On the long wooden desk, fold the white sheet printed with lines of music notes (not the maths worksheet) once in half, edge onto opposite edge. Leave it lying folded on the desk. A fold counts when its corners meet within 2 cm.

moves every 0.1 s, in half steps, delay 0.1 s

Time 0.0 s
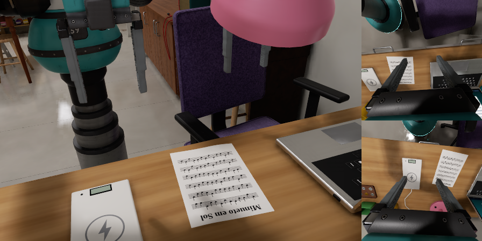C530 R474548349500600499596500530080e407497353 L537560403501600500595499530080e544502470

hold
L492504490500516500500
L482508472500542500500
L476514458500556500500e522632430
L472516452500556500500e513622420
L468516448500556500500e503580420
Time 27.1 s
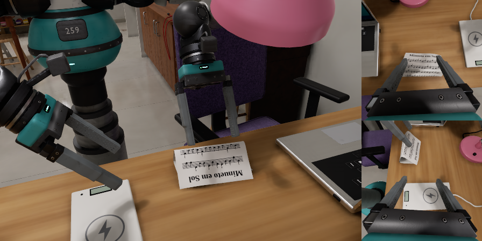C530 R474574338565575514520501402080e371528352 L515581362514582445403500476080e547529449

L496530514
L496530522
L496520526
L496510526
L496504524
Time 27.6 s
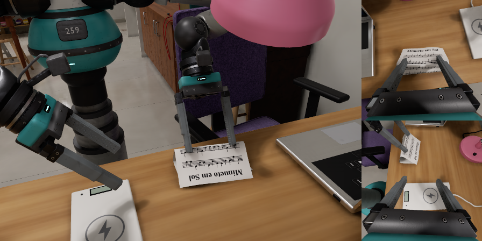C530 R474574338564575514520501402080e371528352 L514587367514582444403500476080e547529453

L494504522
L496506520
L498508516
L498504508
hold
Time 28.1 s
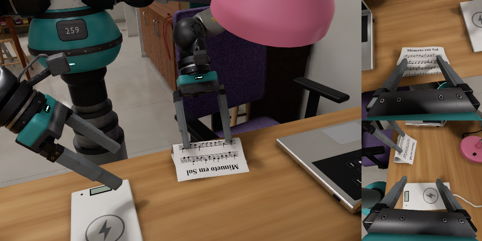C530 R474574338564575514520501402080e371528352 L513589372514582444403500476080e547527456

L500500500
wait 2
L500500500
R496500516500500496460 L500498498
R490502542502502492460 L500494494502498500500
R488504568502504490460 L500492488
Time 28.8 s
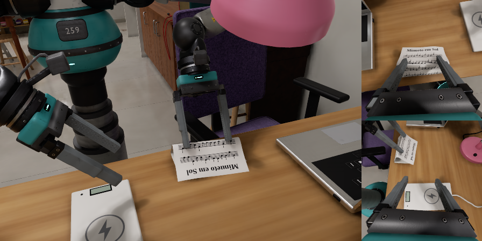C530 R473574342567573514520501402065e368529353 L513588371514582445403500476080e547528456

R489508586502504490460 L502494482
R497512596502502490460e470508514 L504500480
R509518596502502490460e486514508 L506504478
R523522590502502488468 L504510478
R535528586502502488500 L504514480
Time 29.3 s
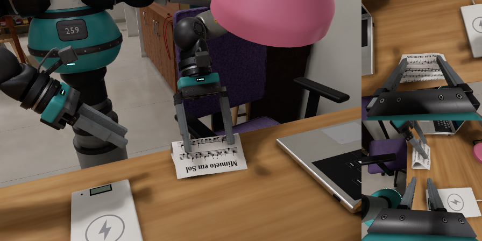C530 R474578366574566513517500401020e362533356 L514589366514582445403500475080e547531451

R549530576502502488500 L502516484
R562534564502502490500 L502516488
R570538552502504490500 L502512490e500502492
R578540545502504488500 L502510492
R582540535500504488500 L502508496
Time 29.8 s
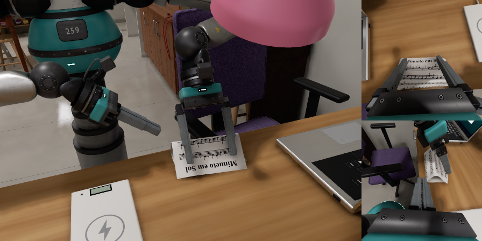C530 R491588383581558512515500401002e377552360 L515592362514582445403500476080e546533449

R584540525500504490500
R576536517500502492500e564540524 L500500500
R562528508e554520514
R540520502500500498500e538510508
R516508500
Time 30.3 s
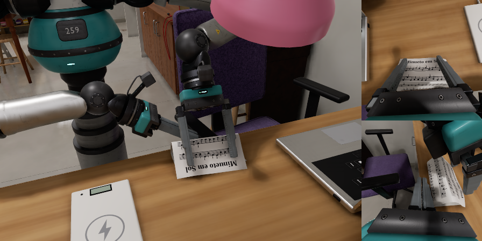C530 R509596388584553511513500401002e393562365 L515593362514582445403500475080e546533449

hold
R500498500
hold
R500500496 L500506500498498500500
R502502488 L500514502
R504502482 L498520502
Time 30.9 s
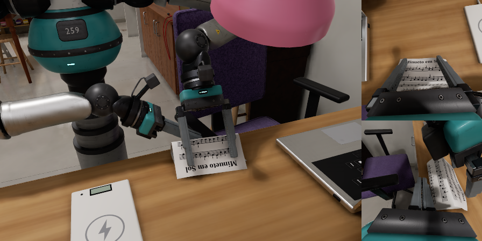C530 R509596387584553511513500401002e393562365 L515594362514582444403500475080e546534449

R504500484 L498518502
R504500486 L500512502
R504500486 L500508500
R502500486
R502500488500502500500 L500502500
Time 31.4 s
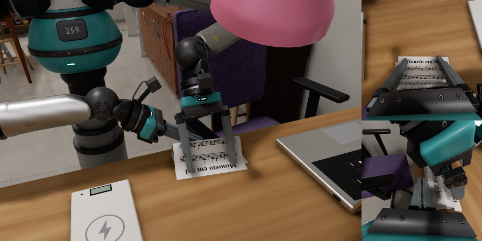C530 R511597383584553511513500401002e394559363 L515597363514582444403500475080e546535449

R502500490
hold
hold
hold
L500502500
L500504500
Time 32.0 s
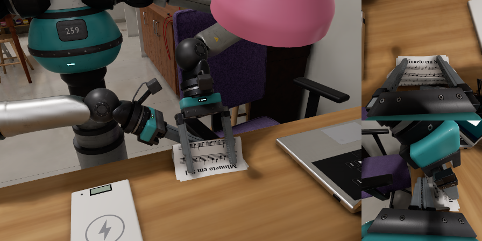C530 R511597381584553511512500401002e394559363 L515597363514582444403500475080e546535449

L500504500
L500504500
hold
hold
hold
R486494508 L498504500
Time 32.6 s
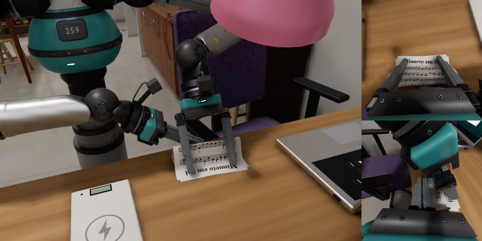C530 R511597381584553511512500401002e394559363 L515598363515582444403500475080e546535449

R468486516
R444474512
R426462503500498502500e430474486 L500502500
R412456493500496506500e422450475
R408454483498494510530e420430471 L500504500
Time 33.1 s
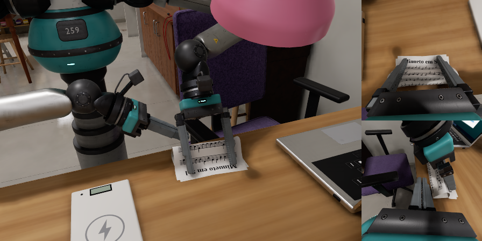C530 R497590383584554511513500401002e379555361 L515598363515582444403500475080e546535449

R406456471498494512500e420416473
R410460461500492512540
R420466453500492512540
R430470450498492512540 L500502500
R450478456498494508540
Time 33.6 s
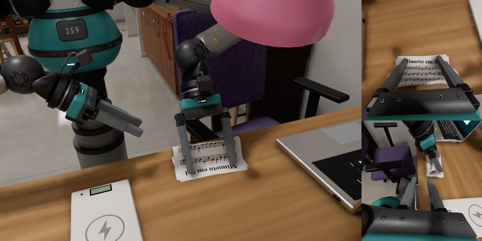C530 R474579374577562515519500402038e359533357 L515598363515582444403500475080e546535449

R468488464500498504537
R484496478
hold
hold
hold
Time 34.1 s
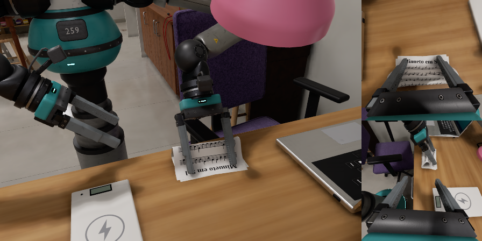C530 R467577367575564516520500402080e356530358 L515598363515582444403500475080e546535449

L500504500498500500500
L500502502486498498500
L500502504476498496500
L500502506468500494500
L500502506466500492500
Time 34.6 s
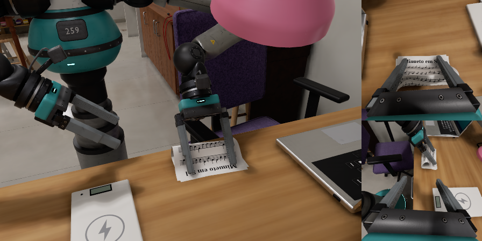C530 R468577367575564516520500402080e356530358 L515598363517574435403500474080e545535453

L498500508464500492500
L498498510464500492500
L498498510464500492500
L498500510466500492500
L498502510470500494500
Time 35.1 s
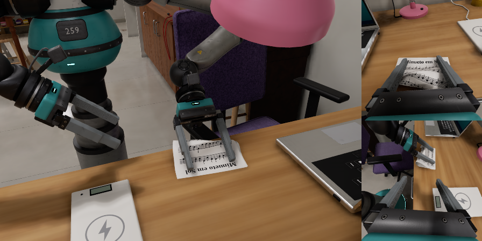C530 R468577367575564516520500402080e356530358 L514597365522550416403500475080e544538458

L500500512472498496500
L498500510474498496500
L498502506476500494500
L500502504476500494500
L500502504478500496500
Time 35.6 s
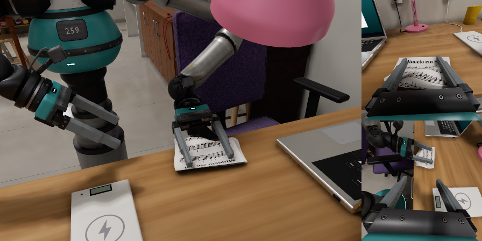C530 R468577367575564516520500402080e356530358 L514595366525524406403500475080e541545461

L500502504482500498500
L500502504484500496500
hold
hold
hold
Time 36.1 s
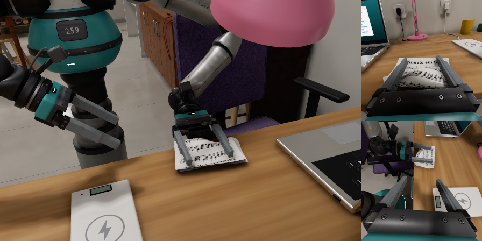C530 R468577367575564516520500402080e356530358 L514594367525511404403500475080e539549461

hold
hold
hold
L500504502508500502500
L500506500516500506500
L502506500522500508500
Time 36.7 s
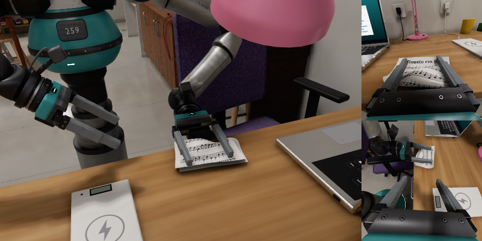C530 R468577367575564516520500402080e356530358 L514595367525515404403500475080e540547461

L500506498526500506500
L500506496530500506500
L500508496532500508500
L502506492534500508500
L502506488534500508500
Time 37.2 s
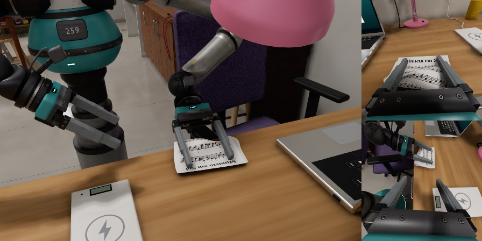C530 R468577367575564516520500402080e356530358 L514597366524538411403500474080e543541460

L502506486534502510500
L502506486530502510500
L500504492520500506500
hold
hold
